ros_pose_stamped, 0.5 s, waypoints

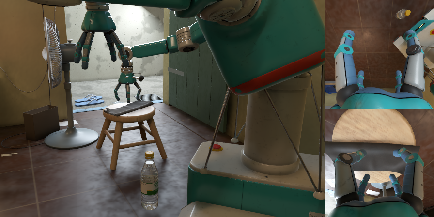R 660 -362 300, -1 -1 -100, 88 48 -1, 78, tips 0 -46 123, 46 0 123, 0 45 123, -46 0 123. L 451 225 562, 1 -1 -100, 0 -100 1, 126, tips 0 73 123, 73 0 123, 0 -73 123, -73 0 123. Camera 29 930 670, 32 -91 -28, -94 -33 1
right_pose: {position: {x: 0.6603, y: -0.3617, z: 0.2999}, orientation: {x: -0.509, y: -0.861, z: 0.006, w: 0.001}}
right_gripper: {position: 0.0780}
right_thumb: {thumb_x: 0.0000, thumb_y: -0.0460, thumb_z: 0.1230}
right_index: {index_x: 0.0460, index_y: 0.0000, index_z: 0.1231}
right_middle: {middle_x: 0.0000, middle_y: 0.0454, middle_z: 0.1230}
right_ring: {ring_x: -0.0456, ring_y: 0.0000, ring_z: 0.1231}
left_pose: {position: {x: 0.4510, y: 0.2249, z: 0.5622}, orientation: {x: 1.000, y: 0.000, z: 0.003, w: 0.005}}
left_gripper: {position: 0.1261}
left_thumb: {thumb_x: 0.0000, thumb_y: 0.0727, thumb_z: 0.1231}
left_index: {index_x: 0.0728, index_y: 0.0000, index_z: 0.1231}
left_middle: {middle_x: 0.0000, middle_y: -0.0728, middle_z: 0.1231}
left_ring: {ring_x: -0.0728, ring_y: 0.0000, ring_z: 0.1231}

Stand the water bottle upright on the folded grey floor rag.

right_pose: {position: {x: 0.6097, y: -0.2896, z: 0.3123}, orientation: {x: -0.509, y: -0.861, z: 0.006, w: 0.001}}
right_gripper: {position: 0.0604}
right_thumb: {thumb_x: 0.0000, thumb_y: -0.0351, thumb_z: 0.1231}
right_index: {index_x: 0.0352, index_y: 0.0000, index_z: 0.1231}
right_middle: {middle_x: 0.0000, middle_y: 0.0347, middle_z: 0.1230}
right_ring: {ring_x: -0.0348, ring_y: 0.0000, ring_z: 0.1230}
left_pose: {position: {x: 0.4508, y: 0.2246, z: 0.5619}, orientation: {x: 1.000, y: 0.000, z: 0.000, w: 0.000}}
